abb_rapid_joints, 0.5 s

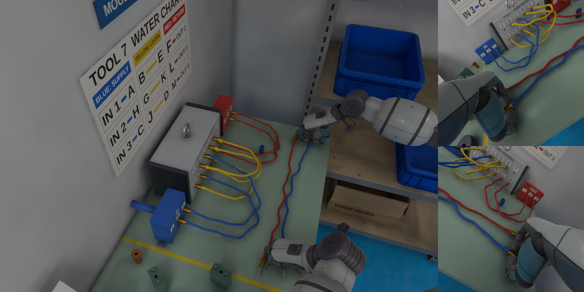R joints -11 43 15 101 57 -55 -21, 479 -546 -1, 0 0 -100, 97 24 0, 2, tips 24 40 132, 27 71 134, 9 53 89. L joints 35 31 -86 126 -6 -100 94, 353 -16 -1, 0 0 -100, -99 -17 0, 7, tips 24 -39 133, 26 -79 135, 9 -54 92. Torso joints 571. Base. Camera 299 428 961, 37 -58 -73, -85 -53 0
T_ROB_R: MoveAbsJ [-11.1,42.7,14.8,100.6,57.1,-55.4,-20.9], vmax, fine, tool0;
T_ROB_R: g_MoveTo 2.3;
T_ROB_R: Set_thumb [24.2,39.6,132.3];
T_ROB_R: Set_index [27.2,71.1,134.0];
T_ROB_R: Set_middle [8.8,53.4,88.7];
T_ROB_L: MoveAbsJ [35.3,31.2,-86.1,125.6,-6.0,-99.6,94.0], vmax, fine, tool0;
T_ROB_L: g_MoveTo 7.1;
T_ROB_L: Set_thumb [24.3,-38.8,132.9];
T_ROB_L: Set_index [26.2,-78.5,134.6];
T_ROB_L: Set_middle [8.9,-54.1,92.3];
Set_torso [570.8];
Set_base [0.0,0.0,0.0];

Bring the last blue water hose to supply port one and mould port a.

T_ROB_R: MoveAbsJ [-11.3,43.1,15.2,101.3,57.2,-56.0,-20.3], vmax, fine, tool0;
T_ROB_R: g_MoveTo 0.0;
T_ROB_R: Set_thumb [25.1,47.9,129.7];
T_ROB_R: Set_index [28.3,63.9,131.4];
T_ROB_R: Set_middle [8.8,53.6,80.8];
T_ROB_L: MoveAbsJ [35.4,31.1,-85.8,126.4,-5.6,-100.4,93.6], vmax, fine, tool0;
T_ROB_L: g_MoveTo 1.2;
T_ROB_L: Set_thumb [24.2,-43.5,131.9];
T_ROB_L: Set_index [26.9,-72.8,133.4];
T_ROB_L: Set_middle [8.9,-54.4,90.9];
Set_base [0.0,-0.1,0.0];
